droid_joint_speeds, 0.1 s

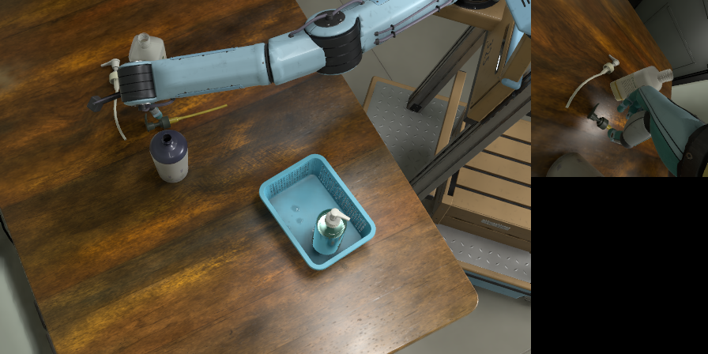R joints -61 81 -64 43 -144 -83 -104, 809 396 92, -27 3 -96, 58 -79 -18, 23, tips 15 21 124, 15 73 125, 6 44 74, -10 40 66, -21 39 60. Torso joints 624. Camera 350 1121 1591, 10 -39 -91, -95 -32 3

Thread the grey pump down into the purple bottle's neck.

[0.02, 0.03, 0.01, -0.05, 0.00, -0.01, 0.02, 0.76, 0.000, 0.000, 0.000, 0.000, 0.000, 0.000, 0.000, 0.000, 0.000, 0.000, 0.000, 0.000, 0.000, 0.000, 0.000, 0.000]
